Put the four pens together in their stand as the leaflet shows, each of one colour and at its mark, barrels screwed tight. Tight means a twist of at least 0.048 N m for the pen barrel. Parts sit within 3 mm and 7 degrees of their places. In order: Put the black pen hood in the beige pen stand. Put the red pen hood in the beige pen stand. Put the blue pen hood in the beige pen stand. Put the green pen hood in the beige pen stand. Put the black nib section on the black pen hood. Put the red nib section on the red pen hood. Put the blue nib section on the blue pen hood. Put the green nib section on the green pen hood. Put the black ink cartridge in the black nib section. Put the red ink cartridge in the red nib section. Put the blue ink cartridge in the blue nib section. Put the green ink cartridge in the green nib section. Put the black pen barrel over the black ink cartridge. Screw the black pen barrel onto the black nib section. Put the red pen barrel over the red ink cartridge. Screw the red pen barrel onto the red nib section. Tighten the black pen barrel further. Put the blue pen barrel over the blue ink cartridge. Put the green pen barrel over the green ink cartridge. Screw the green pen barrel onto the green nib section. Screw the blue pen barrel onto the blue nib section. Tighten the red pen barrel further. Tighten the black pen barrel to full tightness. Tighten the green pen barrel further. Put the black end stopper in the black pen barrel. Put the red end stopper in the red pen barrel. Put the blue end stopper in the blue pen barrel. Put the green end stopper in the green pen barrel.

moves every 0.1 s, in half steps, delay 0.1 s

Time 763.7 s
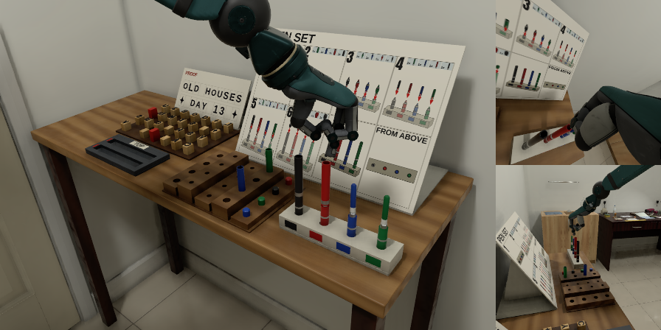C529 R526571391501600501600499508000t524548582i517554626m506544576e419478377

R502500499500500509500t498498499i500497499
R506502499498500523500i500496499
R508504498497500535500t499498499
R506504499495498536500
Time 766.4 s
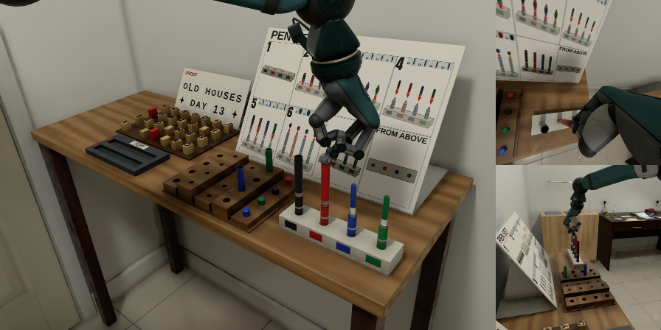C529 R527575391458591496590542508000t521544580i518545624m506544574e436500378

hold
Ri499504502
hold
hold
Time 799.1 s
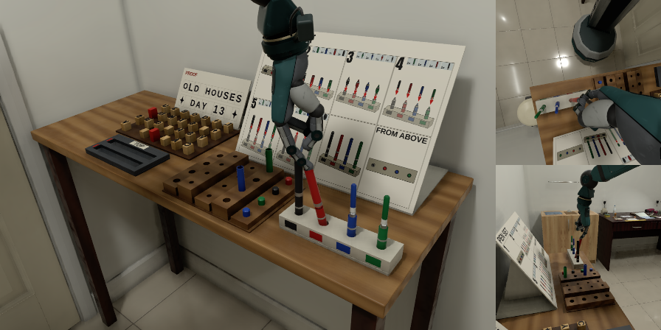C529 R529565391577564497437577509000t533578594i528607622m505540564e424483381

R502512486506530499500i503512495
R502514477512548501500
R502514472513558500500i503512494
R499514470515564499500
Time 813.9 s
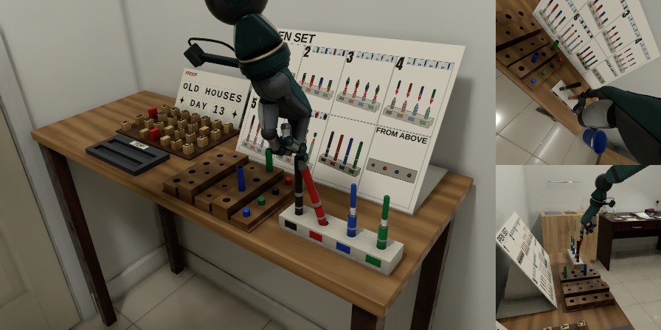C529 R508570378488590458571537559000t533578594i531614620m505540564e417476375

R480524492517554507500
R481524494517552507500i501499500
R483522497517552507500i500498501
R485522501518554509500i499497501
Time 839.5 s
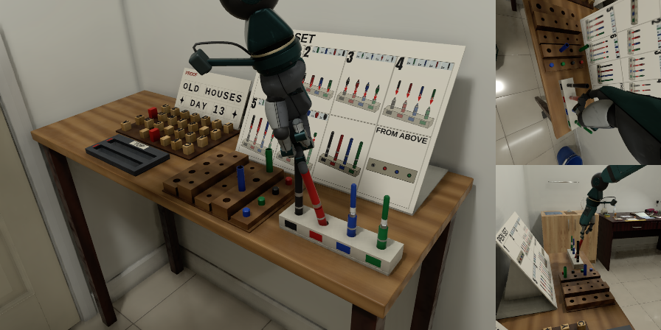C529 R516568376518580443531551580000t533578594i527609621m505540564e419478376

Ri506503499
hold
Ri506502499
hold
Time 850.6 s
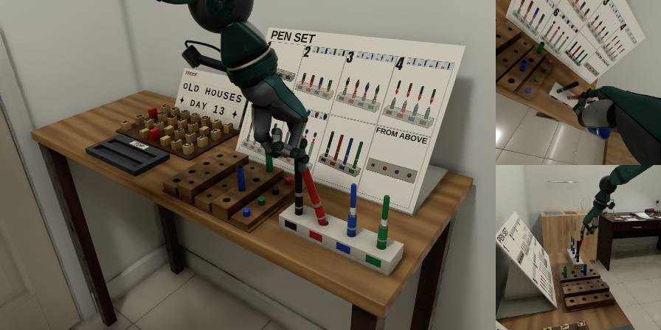C529 R505572379483593468583531546000t533578594i530614619m505540564e414473374

R487524486506524508500i501496502
R487524486508524507500
R489522487506524508500i500494502
R489522487507524510500i500494503
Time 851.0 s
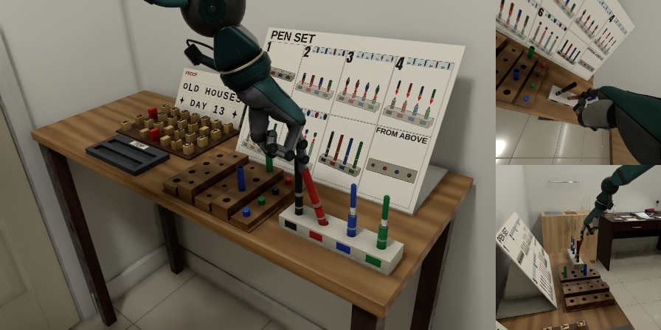C529 R504573381479595478590528534000t533578594i530615619m505540564e413472374

R492520488507522510500i500494503
R491520491507524510500i499493503
R492522493507524510500i499492504
R490522494507524510500i498491504
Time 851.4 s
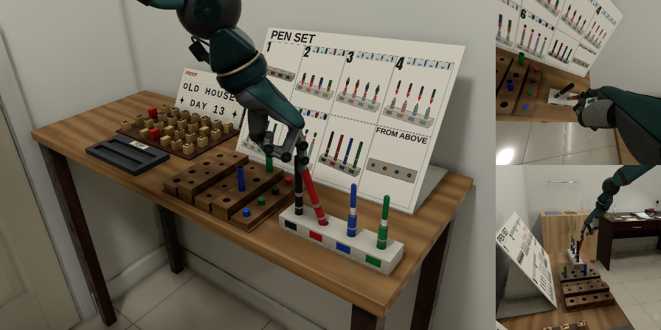C529 R503573382476596487594526521000t533578594i531613620m505540564e412472374

R488522495507524510500i498491504
R489522496509524509500i497490503
R488522497509524509500
R488520499507524510500i497491503
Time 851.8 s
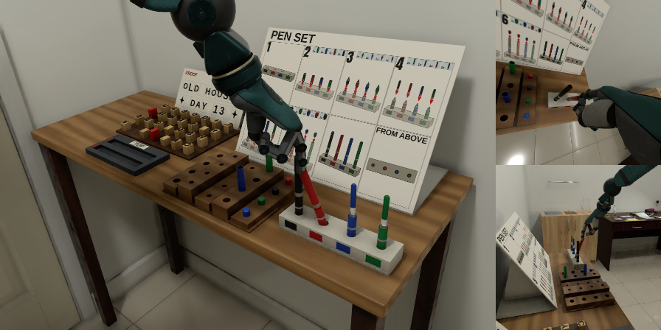C529 R502574384475597498597525507000t533578594i530610621m505540564e411471374

R490520498508524512500
R491520500508524512500i496492503
R492520502508524512500
R493520504510524511500
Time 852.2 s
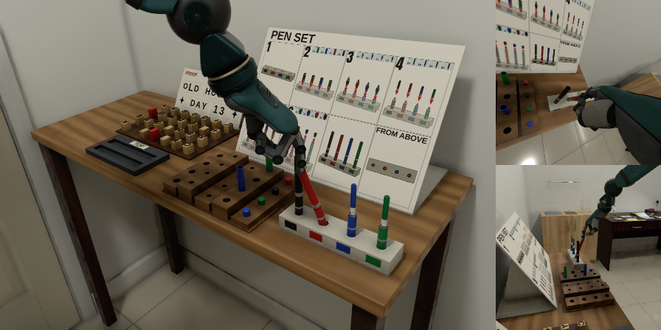C529 R501574387475596509596526492000t533578594i530610621m505540564e411471375

R493520504510524511500i495492503
R493518504510524511500
R494518505510524511500
R495518507510524511500
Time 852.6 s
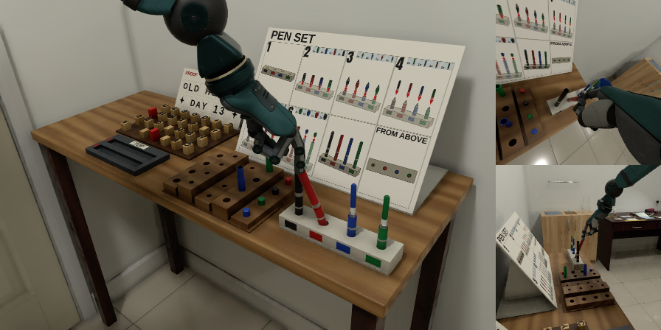C529 R501574388477596518594527481000t533578594i530608622m505540564e410470375

R493518508510524511500i495494502
R495518507508520512500
R502500499498498501500i494495502
Ri494496502
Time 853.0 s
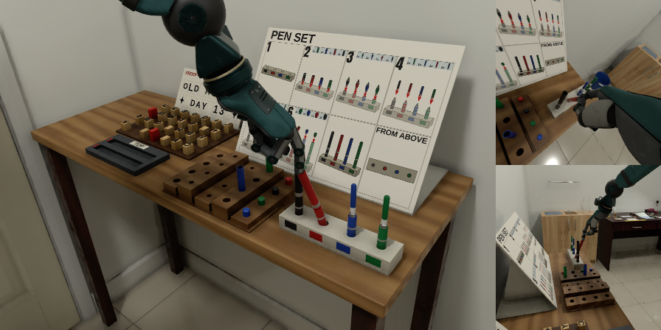C529 R501574390479594526591528471000t533578594i530608622m505540564e410470375

R499504498
hold
R496508497500502504500i496496501
hold
hold
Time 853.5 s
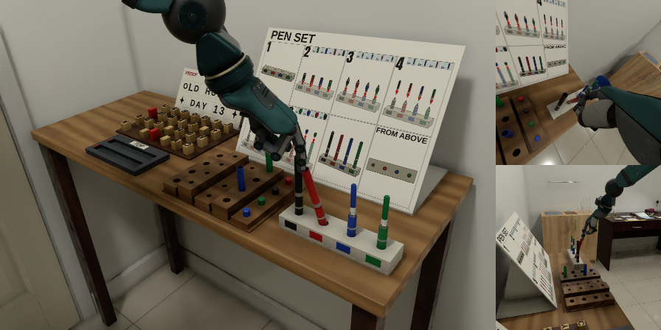C529 R502573390480595523593526475000t533578594i528608623m505540564e409470375

Ri497497501
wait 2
Ri498497501
hold
Ri498497500
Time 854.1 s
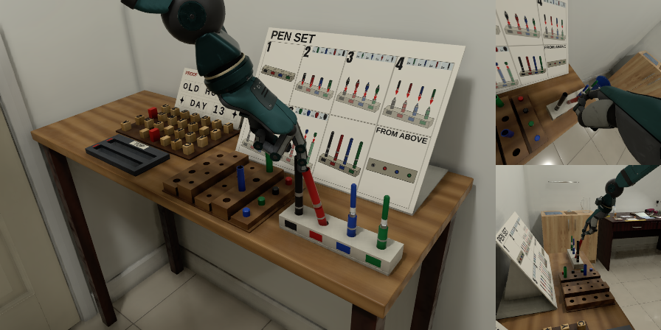C529 R502573390480595523593526475000t533578594i528609622m505540564e409470375

hold
hold
hold
Ri497497502
hold
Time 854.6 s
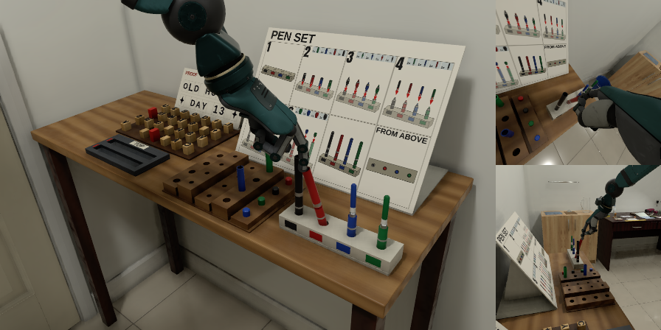C529 R502573390480595523593526475000t533578594i529610621m505540564e409470375

hold
Ri497496502
hold
R502506499501502511500
R509502500500502518500
R516502501499502521500
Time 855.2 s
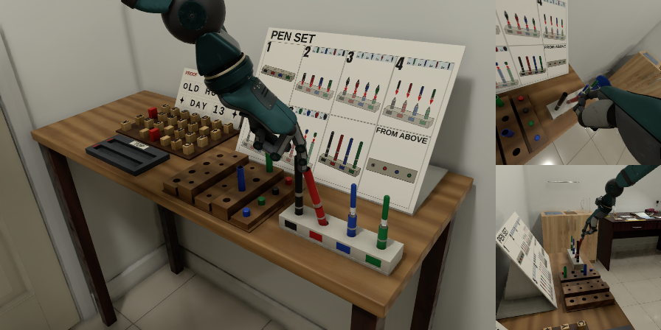C529 R502573390479595523593527475000t533578594i529610622m505540564e410470375

R516504501500502518500i498498500
R514504502500502513500i498498500
R512504503501502511500i498500500
R513504505501502511500
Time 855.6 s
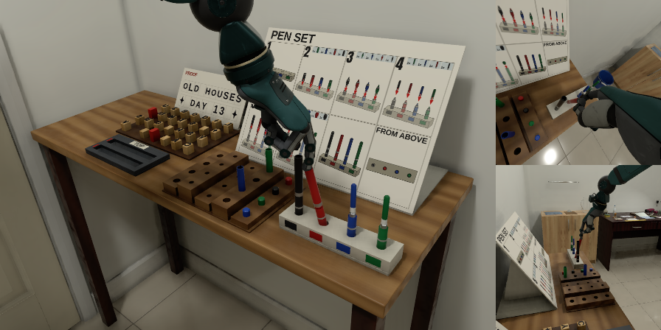C529 R505571390470593522590535475000t533578594i528606623m505540564e415474376

R513504505500502509500i499502499
R513504505500502509500i500503499
R513504505500502509500
R515504504500500509500i501504499
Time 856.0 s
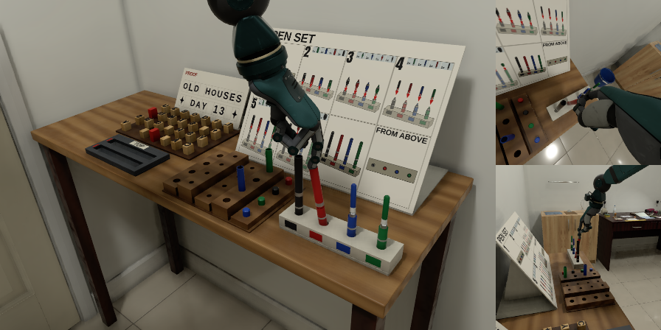C529 R508571391467592522589538474000t533578594i527605623m505540564e418476376

R515506504i501505498
R511506504i501506498
R504506505500502504500
Ri501504499
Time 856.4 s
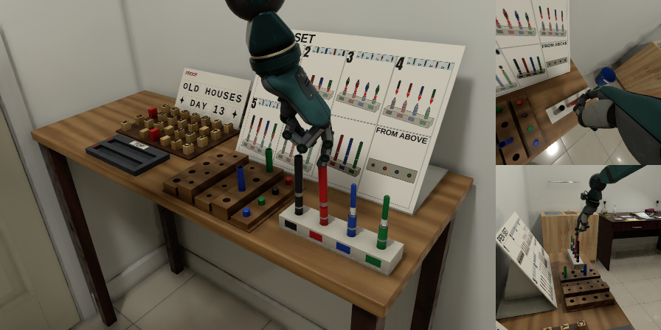C529 R511570391464591522588541475000t533578594i528607622m505540564e421479376

Ri501504499
Ri501505498
hold
Ri500503499
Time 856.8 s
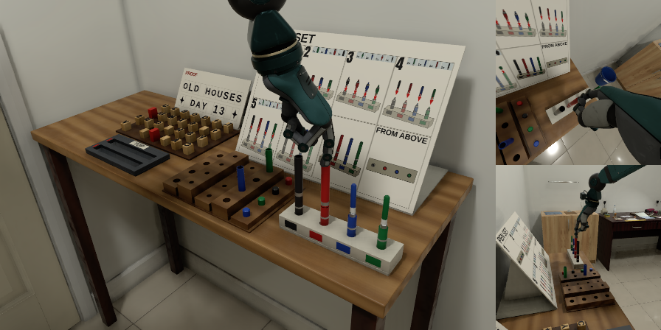C529 R511570391464591522588541475000t533578594i529611621m505540564e421480376

R501504502
R503502501
R501500502i499500500
R500498500
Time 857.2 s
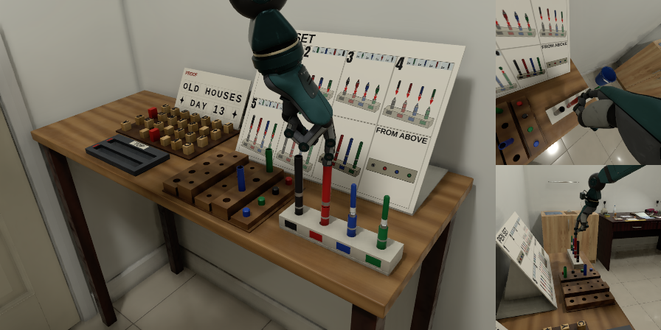C529 R511570391464591522588541475000t533578594i530612620m505540564e421480376

R498496501i499499501
R500496500
R501494502
R500494500i500499500
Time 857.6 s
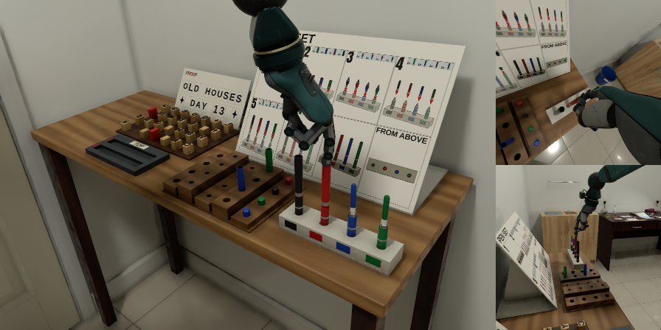C529 R511569391463590522587542474000t533578594i529612621m505540564e421480376

R500494500
Ri500499500
hold
hold
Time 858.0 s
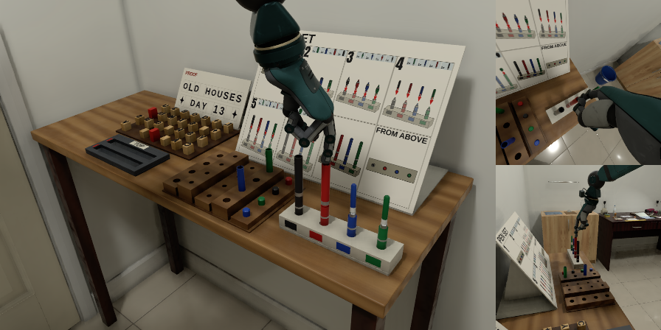C529 R511568391463590522587542474000t533578594i528610621m505540564e421480376

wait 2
R499496498498492501500
R499494494496480500500
R501492488493466499500
R501492484488452499500
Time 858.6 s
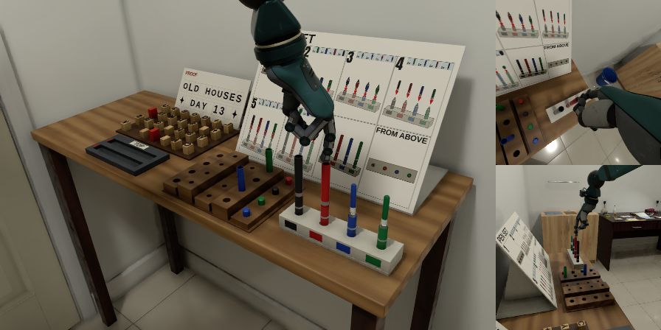C529 R511567391461590518588542479000t533578594i528610621m505540564e421480376

R504492480484432499500
R505492478479414499500
R507492479478404500500
R509492482478402500500
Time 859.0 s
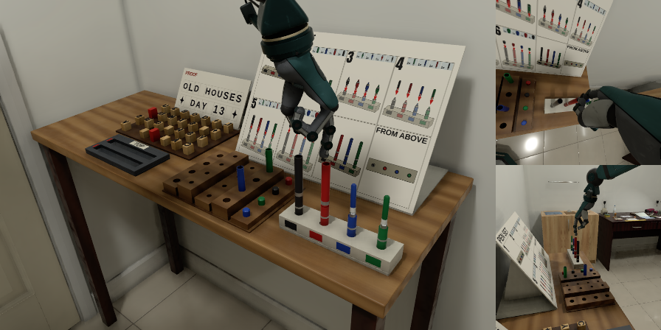C529 R512566386460591490590541517000t533578594i528610621m505540564e423481376

R514492491478400500500
R515492499478400500500
R517492507479400499500
R517490512479398497500
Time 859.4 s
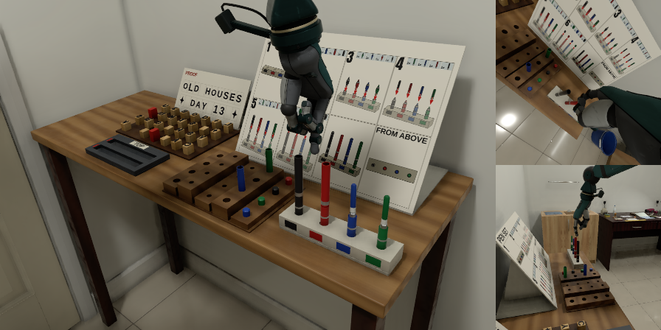C529 R516564382486586451554548569000t533578594i528610621m505540564e425484378

R519492517479396497500
R520494523479396497500
R518496529479396499500
R517496530479396497500
